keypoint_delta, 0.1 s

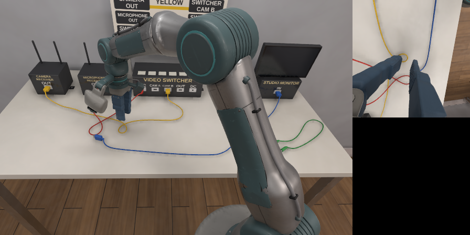R -173 537 575, -2 100 -8, -32 -9 -94, 24. Base. Camera 637, 4 68 73, 100 -5 0

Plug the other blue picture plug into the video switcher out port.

R454508486499499499502499498 B500500500
